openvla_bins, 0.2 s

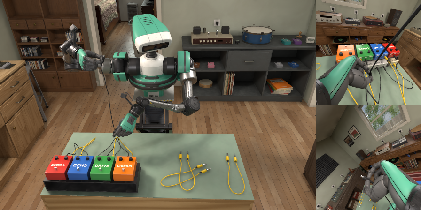R -237 -192 1139, 97 22 8, -5 53 -85, 0, tips 19 35 107, 20 55 108, 7 45 62, -10 43 56, -22 41 51. L -226 149 1354, -66 60 46, 4 -58 81, 0, tips 15 -38 124, 16 -58 125, 7 -44 68, -10 -40 61, -21 -39 55. Base. Camera 992, -3 -85 -53

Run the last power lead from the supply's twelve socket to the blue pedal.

128 128 128 128 128 128 0 128 128 128 128 128 128 128 128 128 128 128 128 128 128 128 128 128 128 128 128 128 0 128 128 128 128 128 128 128 128 126 128 127 127 128 128 127 128 128 128
